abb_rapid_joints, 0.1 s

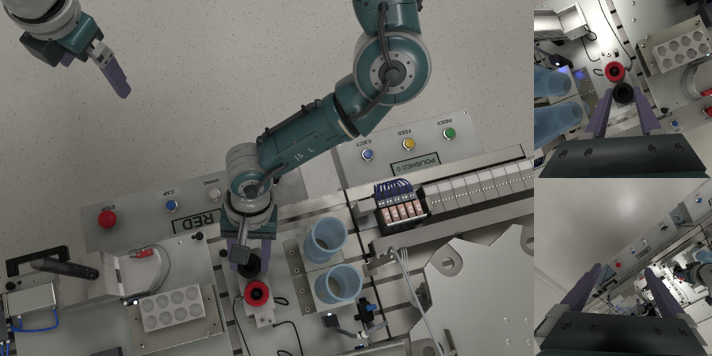R joints 76 8 -79 97 78 -100 86, 295 10 1111, 0 0 -100, 0 100 0, 80. L joints 36 42 -74 75 26 -52 -99, 390 292 877, 39 20 -90, 46 -89 0, 38. Torso joints 737. Camera 444 357 1733, -22 -13 -97, -50 87 0
T_ROB_R: MoveAbsJ [76.5,7.9,-79.0,96.6,77.5,-100.4,86.2], vmax, fine, tool0;
T_ROB_R: g_MoveTo 80.0;
T_ROB_L: MoveAbsJ [36.2,42.0,-74.0,75.4,25.6,-52.1,-98.6], vmax, fine, tool0;
T_ROB_L: g_MoveTo 37.8;
Set_torso [736.6];

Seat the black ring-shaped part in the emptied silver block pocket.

T_ROB_L: MoveAbsJ [36.1,41.0,-74.1,73.4,25.5,-51.1,-98.9], vmax, fine, tool0;
T_ROB_L: g_MoveTo 29.4;
